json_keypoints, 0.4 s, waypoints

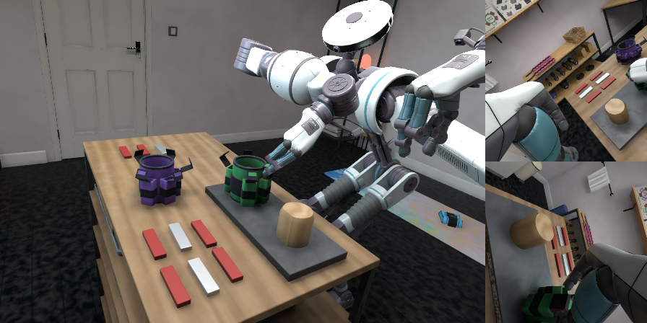R 620 375 136, 38 -43 -82, 75 66 0, 25, tips 21 26 154, 22 89 155, 9 54 92. L 498 671 304, 0 0 -100, -100 0 0, 19, tips 22 -31 153, 22 -86 155, 8 -54 93. Camera 980 1054 463, -34 -86 -39, -94 33 10
{"right": {"points": [574.0, 426.1, 234.4, 603.0, 359.7, 136.2, 636.6, 389.5, 136.3], "thumb": [21.5, 26.4, 153.5], "index": [22.3, 89.2, 154.6], "middle": [8.9, 54.3, 92.3]}, "left": {"points": [498.5, 670.8, 423.9, 479.0, 670.7, 304.0, 517.9, 670.8, 303.9], "thumb": [21.6, -30.6, 153.5], "index": [22.4, -85.7, 155.0], "middle": [8.2, -54.0, 92.9]}}

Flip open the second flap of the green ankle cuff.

{"right": {"points": [574.1, 426.2, 234.6, 606.6, 362.8, 136.4, 633.2, 386.5, 136.4], "thumb": [21.6, 34.2, 153.5], "index": [23.3, 83.6, 154.6], "middle": [8.9, 54.2, 92.2]}, "left": {"points": [498.6, 670.8, 423.8, 479.0, 670.6, 303.9, 518.1, 670.7, 303.8], "thumb": [21.7, -30.3, 153.6], "index": [22.2, -85.5, 155.0], "middle": [8.1, -54.1, 93.3]}}
